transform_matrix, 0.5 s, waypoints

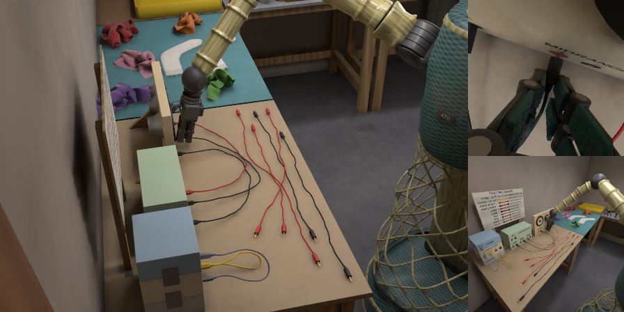R 712 -684 43, 20 -10 -97, -40 -92 1, 13. Base. Camera 1555 804 1193, -47 -66 -59, -80 60 -3
matrix: 0.896 -0.395 0.204 0.712 -0.382 -0.919 -0.103 -0.684 0.228 0.015 -0.974 0.043; gripper: 0.013
base: 0.000 0.000 0.000

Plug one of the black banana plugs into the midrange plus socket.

matrix: 0.888 -0.395 0.236 0.724 -0.378 -0.918 -0.115 -0.688 0.263 0.013 -0.965 0.044; gripper: 0.000
